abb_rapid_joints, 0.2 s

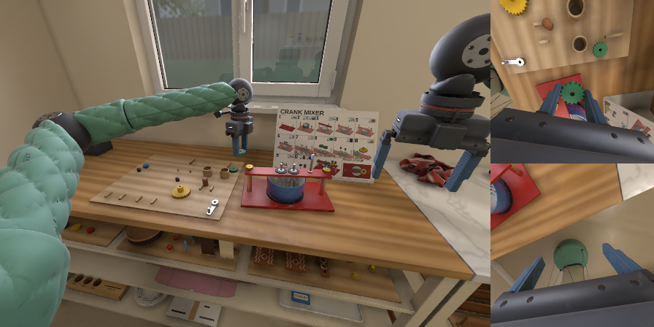R joints 114 49 -85 125 -64 99 -101, 557 -147 261, 0 0 -100, 0 -100 0, 110. L joints 101 54 -88 104 99 -98 -51, 760 300 156, 0 0 -100, 98 -20 0, 42. Torso joints 505. Base. Camera 146 35 462, 82 33 -48, 37 -93 0
T_ROB_R: MoveAbsJ [113.7,48.6,-85.4,125.3,-64.4,98.8,-100.7], vmax, fine, tool0;
T_ROB_R: g_MoveTo 110.0;
T_ROB_L: MoveAbsJ [100.7,54.1,-88.1,104.3,98.6,-98.4,-50.6], vmax, fine, tool0;
T_ROB_L: g_MoveTo 42.4;
Set_torso [505.2];
Set_base [0.0,0.0,0.0];

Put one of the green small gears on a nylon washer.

T_ROB_R: MoveAbsJ [113.7,48.6,-85.3,125.2,-64.4,98.8,-100.7], vmax, fine, tool0;
T_ROB_L: MoveAbsJ [101.6,49.8,-87.9,105.0,99.8,-98.3,-45.1], vmax, fine, tool0;
T_ROB_L: g_MoveTo 37.5;
Set_torso [504.2];
